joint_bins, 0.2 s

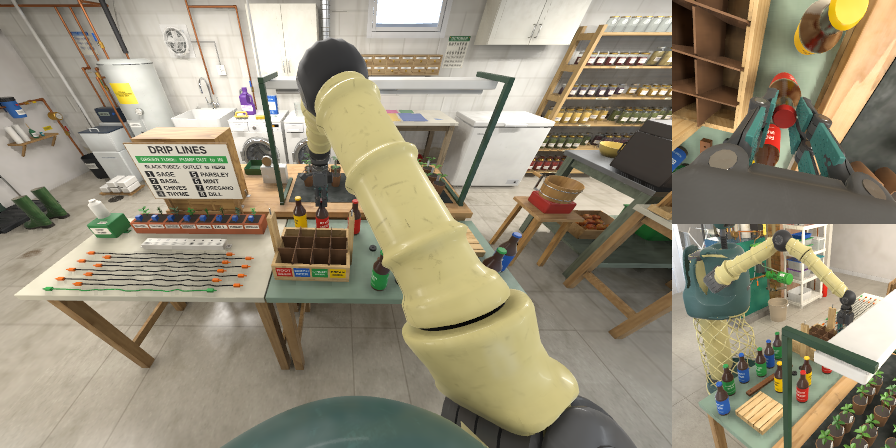R joints 125 -1 -17 73 18 -54 98, 907 -349 981, 0 0 -100, 88 -47 0, 27. Torso joints 654. Base. Camera 129 -39 1515, 70 -34 -62, -44 -90 0

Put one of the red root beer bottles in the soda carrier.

136 126 127 129 127 120 129 0 128 128 128 128
